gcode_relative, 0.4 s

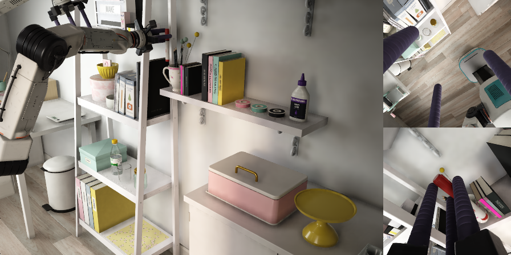R 788 -180 556, 100 0 0, 0 -100 0, 30. L 538 93 559, 31 -15 -94, -44 -90 0, 116. Camera -257 -1395 755, 66 67 -36, 71 -70 0

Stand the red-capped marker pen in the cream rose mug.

T1 G91 G1 X17.2 Y12.9 Z-4.7 A-0.4 B0.2 C0.0 S21.8
